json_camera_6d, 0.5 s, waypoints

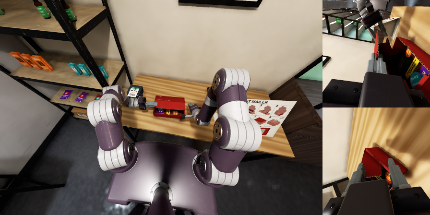R 222 2 801, -2 -29 96, 39 88 27, 52. L -39 -20 783, 99 9 -6, 0 54 84, 2. Base. Camera 828, 0 -53 -85
{"right": {"position": [0.222, 0.002, 0.801], "rotation": [0.921, -0.377, -0.097, 0.389, 0.880, 0.272], "gripper": 0.052}, "left": {"position": [-0.039, -0.020, 0.783], "rotation": [-0.107, 0.834, -0.542, -0.002, 0.545, 0.839], "gripper": 0.002}, "base": [0.000, 0.000, 0.000]}

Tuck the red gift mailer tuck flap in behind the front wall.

{"right": {"position": [0.203, -0.001, 0.812], "rotation": [0.931, -0.349, -0.106, 0.365, 0.887, 0.281], "gripper": 0.048}, "left": {"position": [-0.040, 0.012, 0.829], "rotation": [-0.054, 0.897, 0.438, 0.084, -0.433, 0.897], "gripper": 0.000}, "base": [0.000, 0.001, 0.000]}
